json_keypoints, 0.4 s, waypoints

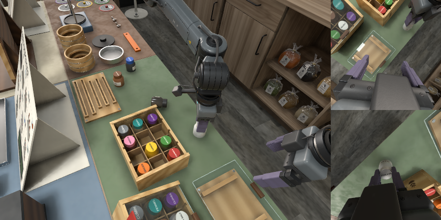R 285 55 855, 0 0 -100, 97 25 0, 33. L 430 228 969, -11 -41 -91, -97 25 0, 94. Base. Camera 711 61 1415, -61 -19 -77, -31 95 1
{"right": {"points": [284.6, 54.7, 975.4, 258.9, 47.9, 855.4, 310.2, 61.1, 855.3]}, "left": {"points": [442.9, 277.3, 1077.3, 374.9, 242.6, 968.6, 485.2, 213.9, 968.5]}, "base": [0.0, 0.0, 0.000]}

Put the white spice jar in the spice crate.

{"right": {"points": [284.4, 54.7, 989.5, 260.5, 48.4, 869.5, 308.4, 60.8, 869.5]}, "base": [0.0, -0.1, 0.000]}
